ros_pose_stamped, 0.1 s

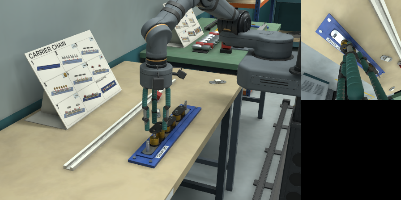R 351 438 925, 1 0 -100, 100 -2 1, 48. Base. Camera -81 1454 1471, 37 -84 -39, -91 -41 0
pose: {position: {x: 0.3513, y: 0.4376, z: 0.9253}, orientation: {x: 0.713, y: 0.701, z: 0.003, w: 0.001}}
gripper: {position: 0.0485}
base: {forward: 0.0000, left: 0.0000, turn_left: 0.000}

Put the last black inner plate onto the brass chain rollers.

pose: {position: {x: 0.3509, y: 0.4385, z: 0.9253}, orientation: {x: 0.713, y: 0.702, z: 0.002, w: -0.001}}
gripper: {position: 0.0398}
base: {forward: 0.0000, left: 0.0001, turn_left: 0.000}
